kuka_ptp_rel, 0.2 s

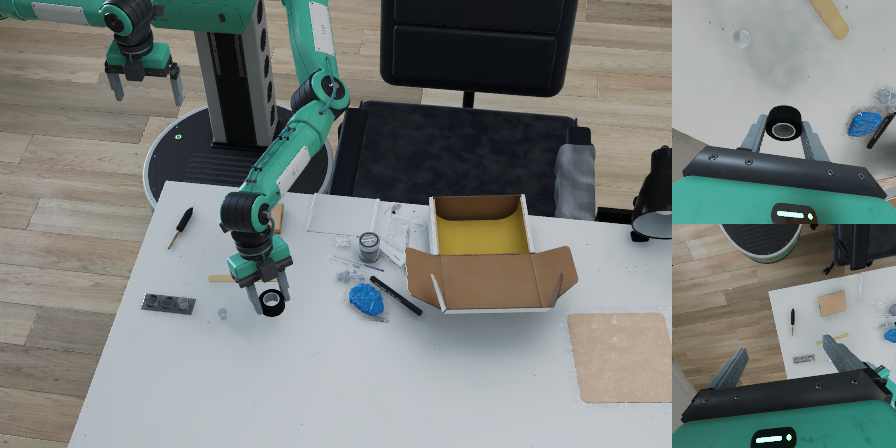R joints 110 9 -85 78 -72 102 -108, 576 48 335, 0 0 -100, 0 100 0, 110. L joints 76 19 -52 41 41 -89 52, 861 330 95, 24 19 -95, -63 77 0, 49. Torso joints 505. Camera 1870 673 1585, -63 -13 -77, -16 99 -4

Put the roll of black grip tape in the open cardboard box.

L: PTP_REL {A1 -1.25, A2 3.32, A3 0.86, A4 5.22, A5 0.15, A6 -2.71, A7 2.29}
L: GRIP(38.9)
